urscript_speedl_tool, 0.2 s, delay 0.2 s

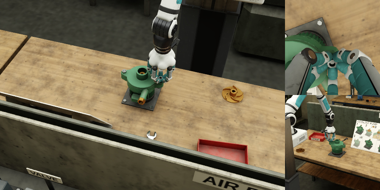R 79 954 901, 0 100 0, 0 0 -100, 13, tips 0 -14 146, 13 -4 146, 8 11 146, -8 12 146, -15 -5 146. Base. Camera 1090, 1 76 65, 100 -1 0

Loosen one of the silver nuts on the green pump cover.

speedl(in_tool([0.002, 0.001, 0.002, 0.00, 0.00, -1.99]), a=5)
rq_move(255)
set_thumb([0.000, 0.000, 0.000])
set_index([0.000, 0.000, 0.000])
set_middle([0.000, 0.000, 0.000])
set_ring([0.000, 0.000, 0.000])
set_little([0.000, 0.000, 0.000])
set_base([0.000, 0.000, 0.00])
